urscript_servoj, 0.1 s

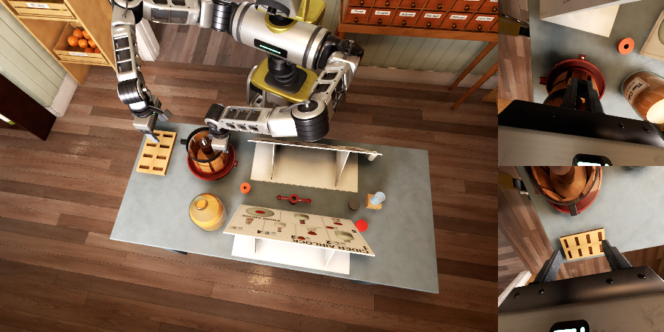R joints 122 44 -123 94 -68 79 110, 473 -243 1083, 0 1 -100, 93 36 0, 76. L joints 106 6 -113 95 -74 68 13, 390 -33 995, 0 -1 -100, 94 35 -1, 16. Torso joints 477. Base. Camera 717 320 1922, -30 -24 -92, -50 87 -7
servoj([2.1240, 0.7713, -2.1545, 1.6417, -1.1835, 1.3794, 1.9214]) # right
rq_move(79) # right
servoj([1.8570, 0.0966, -1.9763, 1.6545, -1.2921, 1.1811, 0.2308]) # left
rq_move(219) # left
set_torso([0.477])
set_base([0.000, 0.000, 0.0000])

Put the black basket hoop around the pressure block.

servoj([2.1254, 0.7717, -2.1541, 1.6422, -1.1829, 1.3807, 1.9214]) # right
servoj([1.8706, 0.0926, -2.0006, 1.6615, -1.2816, 1.1497, 0.2294]) # left
rq_move(255) # left
set_base([0.000, 0.000, 0.0004])
